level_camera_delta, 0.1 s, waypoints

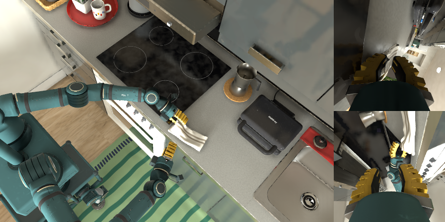R 54 1196 422, 32 19 93, -27 96 -10, 41. L 120 1290 591, 76 45 -46, 39 -89 -23, 14. Camera 2226, 3 89 45, 100 -3 0

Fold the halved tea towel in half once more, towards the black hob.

R500500500500501500499 L500499499500499500498
